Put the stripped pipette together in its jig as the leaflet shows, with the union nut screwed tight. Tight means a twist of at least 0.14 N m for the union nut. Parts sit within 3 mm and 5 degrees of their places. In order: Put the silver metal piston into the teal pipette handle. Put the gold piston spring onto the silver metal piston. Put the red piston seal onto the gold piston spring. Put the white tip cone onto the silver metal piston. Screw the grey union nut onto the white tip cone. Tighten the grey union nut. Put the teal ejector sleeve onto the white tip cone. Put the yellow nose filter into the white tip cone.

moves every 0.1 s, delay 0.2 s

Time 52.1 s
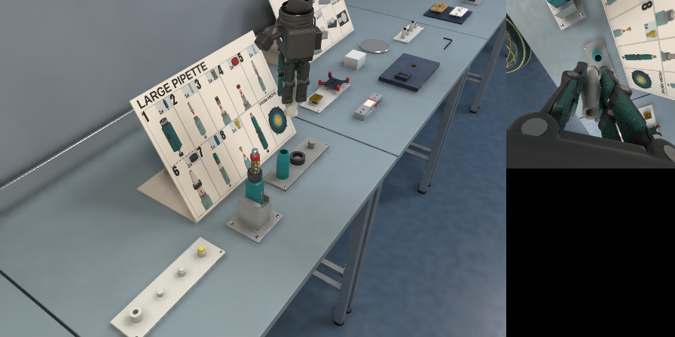C540 R518622459500600500477500597021e633545428

R482486465e487489487
R482488467e487490487
R483491469e486492488
R484495472e486494490
R484499476e486496491
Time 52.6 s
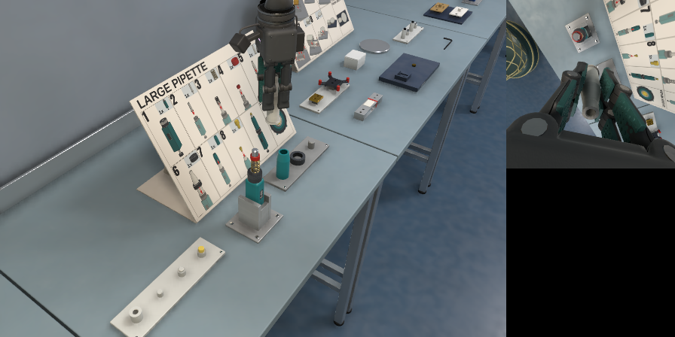C540 R507614440500600500477500597021e625538421

R485505480e487499494
R488510484
R494512491
R499512497
R500509500
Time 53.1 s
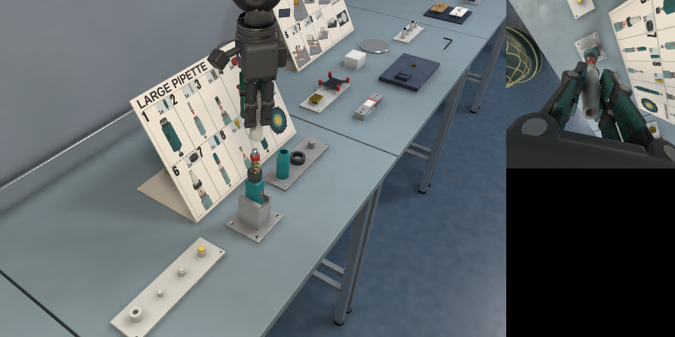C540 R500617429500600500477500597021e617536416

R500506501
R500504500
R500503500
hold
hold
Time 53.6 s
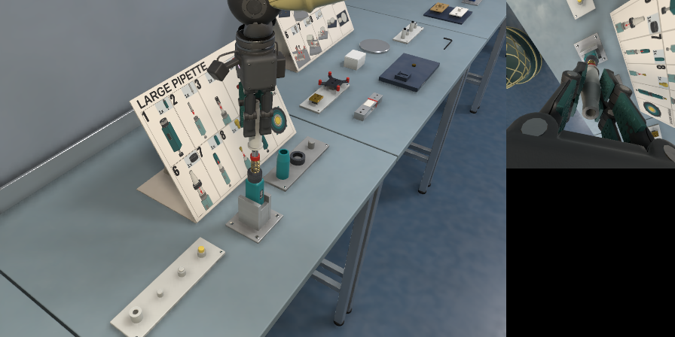C540 R500621429500600500477500597021e617537417

R500500500
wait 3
R499501500
R499503500
R499505500
R500506500
R500506499
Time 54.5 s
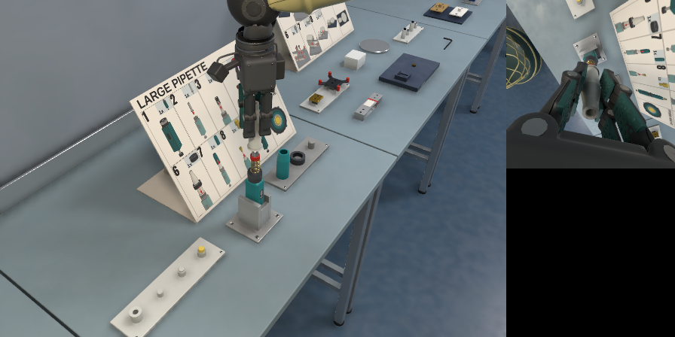C540 R499622429500600500477500597021e616538417

R500505499
R500504499
R500503500
hold
hold
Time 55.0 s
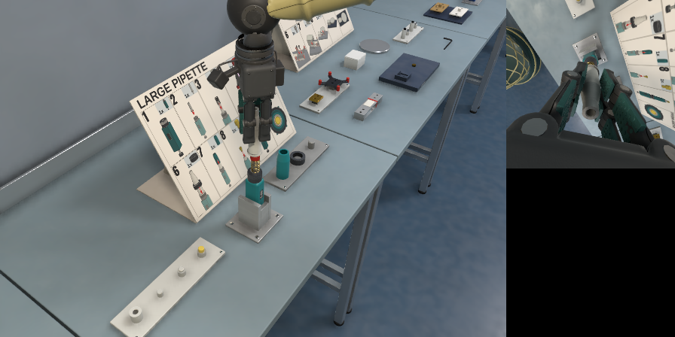C540 R499625429500600500477500597021e616538418

hold
R501500499
R501501499
R501502499
R500502500
R500502500
